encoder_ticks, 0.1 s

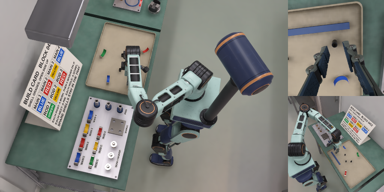R joints -60 77 -85 136 -96 -78 96, 360 -33 72, 0 0 -100, -16 99 0, 33. Torso joints 431. Base. Camera 256 789 1641, 0 -43 -90, -97 -21 10
1366,2925,1076,3591,958,1163,3142,33,431,0,0,2048

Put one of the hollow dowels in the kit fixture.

1367,2935,1084,3594,972,1162,3137,33,430,0,0,2048
